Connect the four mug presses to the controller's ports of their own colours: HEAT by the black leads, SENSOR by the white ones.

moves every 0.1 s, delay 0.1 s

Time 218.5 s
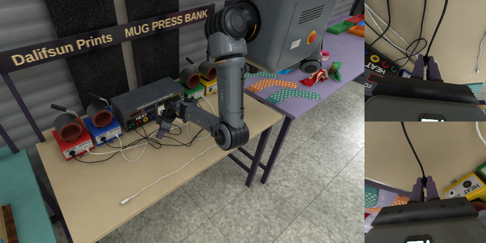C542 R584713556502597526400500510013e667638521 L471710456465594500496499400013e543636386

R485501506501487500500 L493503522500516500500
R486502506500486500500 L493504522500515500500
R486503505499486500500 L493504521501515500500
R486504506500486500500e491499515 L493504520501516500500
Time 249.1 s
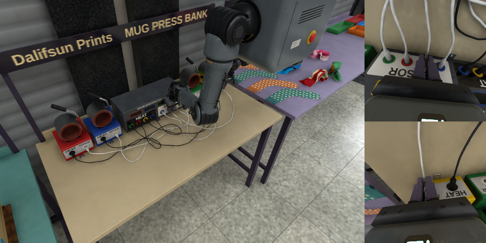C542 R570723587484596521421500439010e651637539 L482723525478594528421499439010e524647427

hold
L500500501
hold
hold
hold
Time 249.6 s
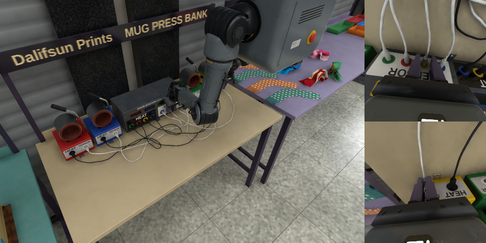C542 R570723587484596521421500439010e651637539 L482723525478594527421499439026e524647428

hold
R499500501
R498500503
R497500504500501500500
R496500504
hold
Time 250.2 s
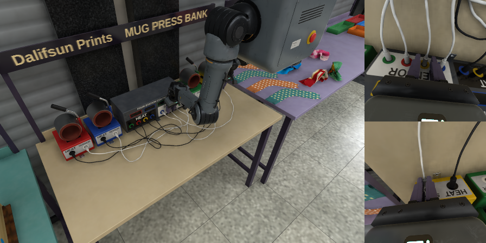C542 R569723588484596521421500439010e650637540 L482723525478594527421499439026e524647428

hold
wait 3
R498499503
R497499504
R497499505
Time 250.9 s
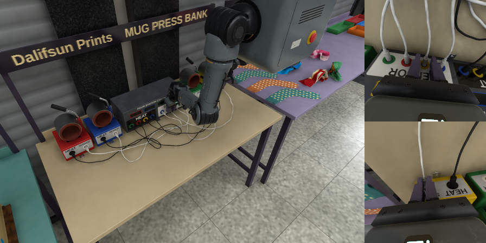C542 R569723588484597520421500439010e649637540 L482723525478594527421499439026e524647428

R497498505
R497498505
R496498506
R495498507
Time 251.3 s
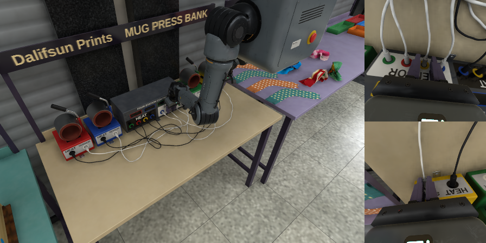C542 R568723589484597520421500439010e648637540 L482723525478594527421499439026e524647428

R494497508
R494497509
R493497510 L498499502
R493496510
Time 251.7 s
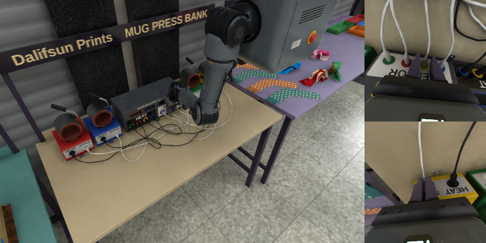C542 R568723590485597520421500439010e647637541 L482723525478594527421499439026e524647428

R494495509
R494495510
hold
hold
hold
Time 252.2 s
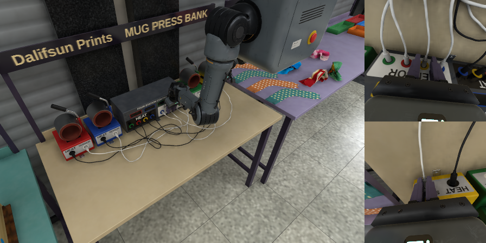C542 R568723590485597519421500439010e645637541 L482723524478594527421499439026e524647428

hold
R495496507
R497498505
R499499503
R500500501
R501501499
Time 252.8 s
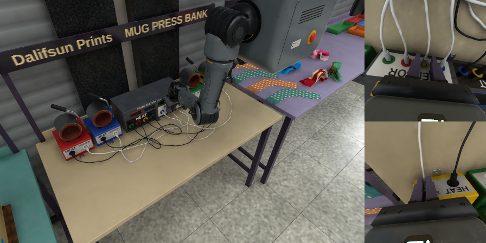C542 R567723590484597520421500439010e647637541 L482723525478594527421499439026e524647428

R502501498
hold
R502501498
hold
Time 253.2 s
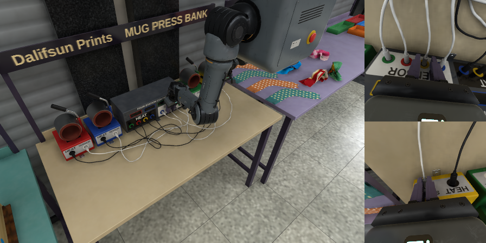C542 R567723590483596521420500439010e648637541 L481723525478594527421499439026e524647428

hold
hold
R502500499500500499516
R501500500
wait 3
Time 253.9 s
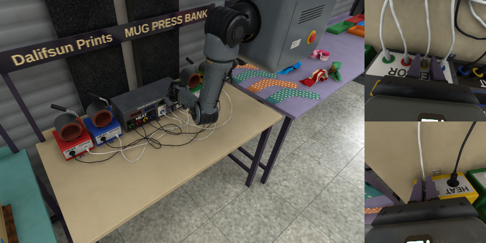C542 R568723590484596521420500439012e648637541 L481723525478594527421499439026e524647428

hold
hold
hold
R501495498 L501495498
R502490496 L503490496
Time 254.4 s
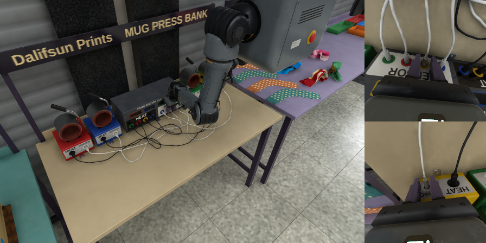C542 R568723590484596521420500439026e648637541 L482723525478594527421499439026e524647428

R504484493 L506484493
R507479490e512499496 L508478489
R510475487 L509474486
R511474485 L511474484
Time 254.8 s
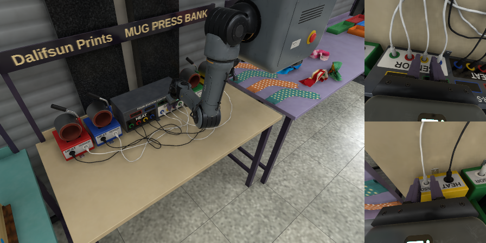C542 R570715586484596521420500439026e652637539 L484714521478594527421499439026e526647422

R512474482 L513474483
R514474481499500500540 L514474482500500500540
R515475481499500500540 L515475482500500500540
R515476480500500500540 L516476481500500500540
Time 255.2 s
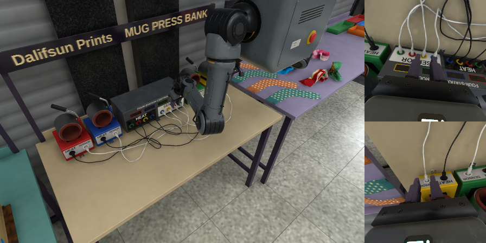C542 R576703578484596521420500439026e658638533 L490702514478593528421500439026e528646412

R515477479500500499540e503505484 L515477481500500500540
R515478480500500499538e505499498 L515478480500500499540
R513479481500500500500e520481531 L515479481500500500533
R514481480e529464553 L516480482
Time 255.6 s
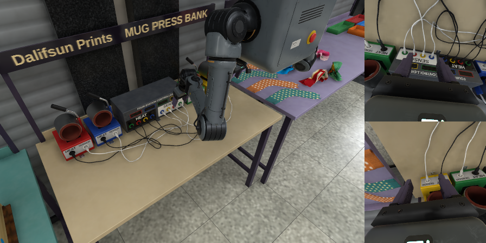C542 R582692569483596522421500439069e661639527 L497692505478594528421500439066e528643402

R515483482e524462549 L514482483
R515485483e517467537 L512484484
R512489486e511476524 L509489487
R508493492e506484514 L507493492
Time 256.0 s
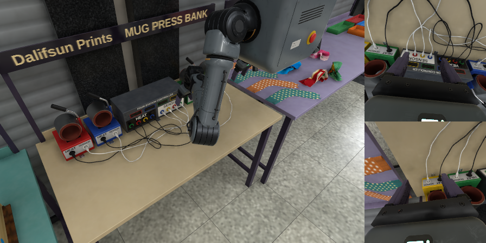C542 R589685562484596522421500439080e672624547 L503684497478593528421500439079e521639392

R504497496 L504496496
hold
hold
hold
